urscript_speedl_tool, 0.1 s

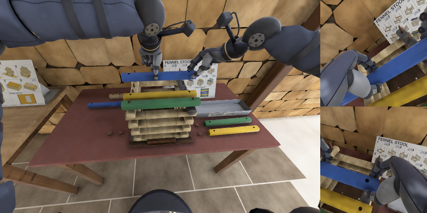R 136 222 423, -52 85 -4, -8 0 100, 29, tips 16 24 124, 24 68 126, 7 68 125, -10 42 56, -22 41 51. L -19 220 411, 0 100 0, 8 0 -100, 28, tips 14 -24 124, 23 -68 125, 6 -68 125, -11 -43 56, -22 -42 51. Base. Head -1 45. Camera 568, 0 71 71, 100 0 0

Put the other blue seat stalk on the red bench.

speedl(in_tool([-0.013, 0.000, -0.006, 0.00, 0.00, 0.00]), a=5) # right
rq_move(176) # right
set_thumb([-0.009, -0.012, 0.000]) # right
set_index([0.000, 0.032, 0.000]) # right
set_middle([-0.002, 0.021, 0.000]) # right
set_ring([0.000, 0.000, 0.000]) # right
set_little([0.000, 0.000, 0.000]) # right
speedl(in_tool([0.000, 0.000, 0.000, 0.00, 0.00, 0.00]), a=5) # left
rq_move(218) # left
set_thumb([0.000, 0.000, 0.000]) # left
set_index([0.000, 0.000, 0.000]) # left
set_middle([0.000, 0.000, 0.000]) # left
set_ring([0.000, 0.000, 0.000]) # left
set_little([0.000, 0.000, 0.000]) # left
set_base([0.000, 0.000, 0.00])
set_head([0.00, 0.00])
